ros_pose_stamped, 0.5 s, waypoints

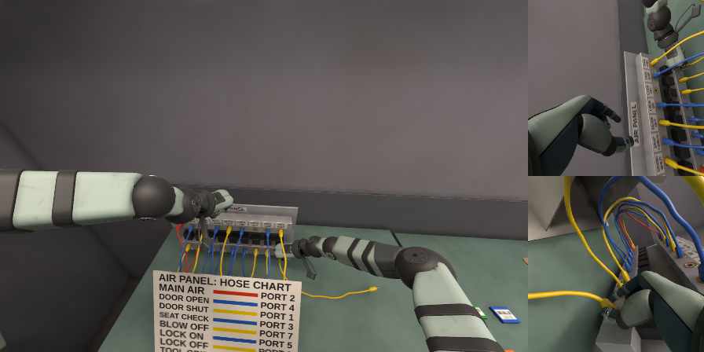R 551 -11 887, 26 13 -96, 0 99 14, 4, tips 13 27 104, 14 48 106, 6 38 53, -8 36 47. L 498 180 1201, 35 32 -88, -77 63 -8, 17, tips 12 -19 105, 13 -60 105, 5 -36 62, -8 -34 55. Base. Camera 143 10 1596, 81 9 -58, 11 -99 0
right_pose: {position: {x: 0.5512, y: -0.0111, z: 0.8873}, orientation: {x: 0.011, y: 0.989, z: 0.069, w: 0.132}}
right_gripper: {position: 0.0037}
right_thumb: {thumb_x: 0.0127, thumb_y: 0.0266, thumb_z: 0.1037}
right_index: {index_x: 0.0136, index_y: 0.0481, index_z: 0.1056}
right_middle: {middle_x: 0.0056, middle_y: 0.0376, middle_z: 0.0529}
right_ring: {ring_x: -0.0082, ring_y: 0.0358, ring_z: 0.0472}
left_pose: {position: {x: 0.4975, y: 0.1801, z: 1.2015}, orientation: {x: -0.423, y: 0.872, z: 0.071, w: 0.234}}
left_gripper: {position: 0.0170}
left_thumb: {thumb_x: 0.0125, thumb_y: -0.0187, thumb_z: 0.1047}
left_index: {index_x: 0.0125, index_y: -0.0601, index_z: 0.1054}
left_middle: {middle_x: 0.0051, middle_y: -0.0364, middle_z: 0.0621}
left_ring: {ring_x: -0.0083, ring_y: -0.0337, ring_z: 0.0551}
base: {forward: 0.0000, left: 0.0000, turn_left: 0.000}

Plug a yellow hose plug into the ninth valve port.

right_pose: {position: {x: 0.5494, y: -0.0107, z: 0.8866}, orientation: {x: 0.011, y: 0.990, z: 0.068, w: 0.123}}
right_gripper: {position: 0.0004}
right_thumb: {thumb_x: 0.0137, thumb_y: 0.0366, thumb_z: 0.1010}
right_index: {index_x: 0.0151, index_y: 0.0382, index_z: 0.1022}
right_middle: {middle_x: 0.0056, middle_y: 0.0376, middle_z: 0.0528}
right_ring: {ring_x: -0.0082, ring_y: 0.0358, ring_z: 0.0471}
left_pose: {position: {x: 0.4975, y: 0.1800, z: 1.2016}, orientation: {x: -0.423, y: 0.872, z: 0.071, w: 0.235}}
left_gripper: {position: 0.0175}
left_thumb: {thumb_x: 0.0122, thumb_y: -0.0185, thumb_z: 0.1048}
left_middle: {middle_x: 0.0050, middle_y: -0.0362, middle_z: 0.0628}
left_ring: {ring_x: -0.0085, ring_y: -0.0338, ring_z: 0.0543}
base: {forward: -0.0001, left: 0.0000, turn_left: 0.000}
